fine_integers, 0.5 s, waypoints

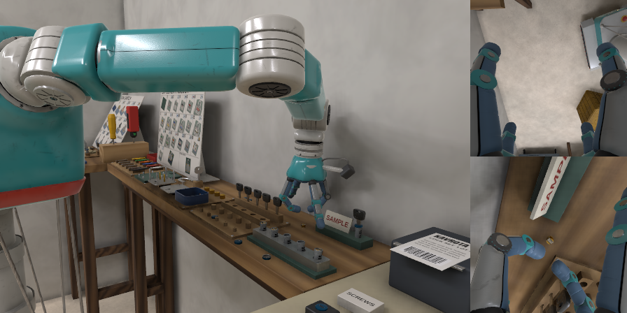R 470 -457 28, 1 5 -100, -78 63 3, 15, tips 0 -14 111, 92 0 112, 0 14 111, -92 0 112. L 269 502 236, 0 0 -100, 42 -91 0, 126, tips 0 73 123, 73 0 123, 0 -73 123, -73 0 123. Base. Camera -240 -864 294, 75 64 -18, 65 -76 0
47000,-45673,2794,-13327,28066,692,1529,0,-1437,11112,9237,0,11190,0,1433,11089,-9214,0,11209,26908,50241,23647,-30633,-6819,7,12610,0,7263,12318,7272,0,12328,0,-7278,12309,-7279,0,12309,0,0,0

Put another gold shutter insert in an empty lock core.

46878,-45743,1637,-13629,28070,365,1555,0,-1429,11111,9437,0,10990,0,1485,11082,-9618,0,10808,26941,50230,23626,-30632,-6815,22,12610,0,7273,12311,7235,0,12268,0,-7281,12308,-7280,0,12308,5,-2,-2
